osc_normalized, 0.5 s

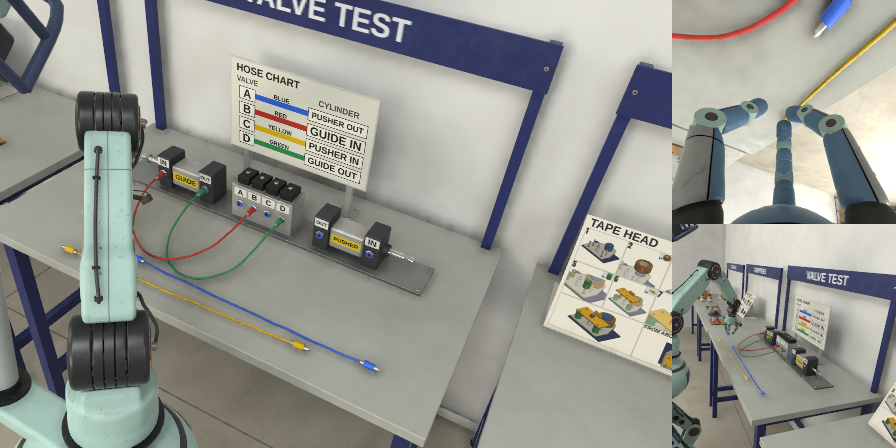R 375 445 91, -5 29 -96, -99 -13 1, 18, tips 0 -29 147, 9 5 147, -10 6 147. Base. Camera -433 -526 1032, 74 31 -60, 45 -88 11

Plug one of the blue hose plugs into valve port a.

[0.000, 0.000, 0.000, 0.000, 0.000, 0.000, 0.75, 0.000, 0.000, 0.000, 0.000, 0.000, 0.000, 0.000, 0.000, 0.000, 0.000, -0.445, -0.002]
